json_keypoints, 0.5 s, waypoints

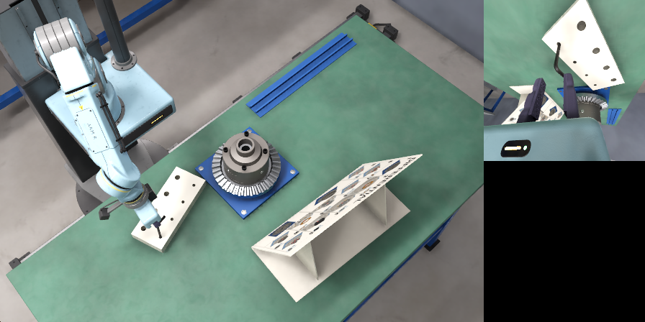R 537 -114 130, 19 12 -97, -97 14 -18, 31. Base. Camera 1176 -290 1453, -39 30 -87, 66 75 -4
{"arm": {"points": [514.2, -127.9, 246.8, 561.9, -117.7, 134.3, 512.6, -110.5, 125.4]}, "base": [0.0, 0.0, 0.000]}

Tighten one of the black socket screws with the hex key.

{"arm": {"points": [533.3, -110.7, 247.4, 566.5, -110.3, 129.7, 519.4, -117.1, 126.1]}, "base": [0.0, 0.4, 0.000]}
